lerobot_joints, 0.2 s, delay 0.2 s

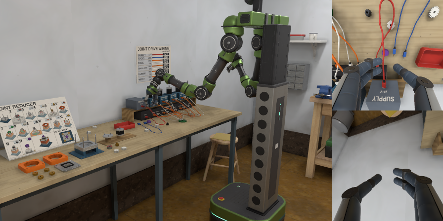R joints 23 3 138 -46 -80 -97, 492 -494 1170, 69 -41 -59, 34 91 -23, 25, tips 0 -21 145, 12 20 146, -12 20 146. L joints 15 22 91 -33 -88 -114, 620 418 968, 18 -2 -98, 11 99 0, 24, tips 0 21 145, 12 -20 146, -12 -20 146. Torso joints 678. Base. Camera -905 1922 1443, 65 -72 -24, -74 -67 0
{"right_j1.pos": 22.8, "right_j2.pos": 2.7, "right_j3.pos": 137.8, "right_j4.pos": -46.0, "right_j5.pos": -80.1, "right_j6.pos": -97.2, "right_grip.pos": 19, "right_thumb_x.pos": 0.0, "right_thumb_y.pos": -21.5, "right_thumb_z.pos": 145.4, "right_index_x.pos": 11.5, "right_index_y.pos": 20.3, "right_index_z.pos": 146.5, "right_middle_x.pos": -11.5, "right_middle_y.pos": 20.1, "right_middle_z.pos": 146.3, "left_j1.pos": 15.2, "left_j2.pos": 22.5, "left_j3.pos": 91.0, "left_j4.pos": -32.9, "left_j5.pos": -87.9, "left_j6.pos": -114.2, "left_grip.pos": 19, "left_thumb_x.pos": 0.0, "left_thumb_y.pos": 20.9, "left_thumb_z.pos": 145.2, "left_index_x.pos": 11.5, "left_index_y.pos": -20.1, "left_index_z.pos": 146.3, "left_middle_x.pos": -11.5, "left_middle_y.pos": -20.2, "left_middle_z.pos": 146.5, "t1.pos": 677.7, "forward.pos": 0.0, "left.pos": 0.0, "turn_left.pos": 0.0}

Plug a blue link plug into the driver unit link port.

{"right_j1.pos": 22.8, "right_j2.pos": 2.7, "right_j3.pos": 137.8, "right_j4.pos": -46.0, "right_j5.pos": -80.2, "right_j6.pos": -97.2, "right_grip.pos": 19, "right_thumb_x.pos": 0.0, "right_thumb_y.pos": -21.3, "right_thumb_z.pos": 145.3, "right_index_x.pos": 11.5, "right_index_y.pos": 20.3, "right_index_z.pos": 146.9, "right_middle_x.pos": -11.5, "right_middle_y.pos": 20.2, "right_middle_z.pos": 146.3, "left_j1.pos": 20.1, "left_j2.pos": 32.8, "left_j3.pos": 65.6, "left_j4.pos": -33.9, "left_j5.pos": -76.6, "left_j6.pos": -115.4, "left_grip.pos": 19, "left_thumb_x.pos": 0.0, "left_thumb_y.pos": 21.2, "left_thumb_z.pos": 145.1, "left_index_x.pos": 11.5, "left_index_y.pos": -20.0, "left_index_z.pos": 146.2, "left_middle_x.pos": -11.5, "left_middle_y.pos": -20.3, "left_middle_z.pos": 146.4, "t1.pos": 677.7, "forward.pos": 0.0, "left.pos": 0.2, "turn_left.pos": 0.0}
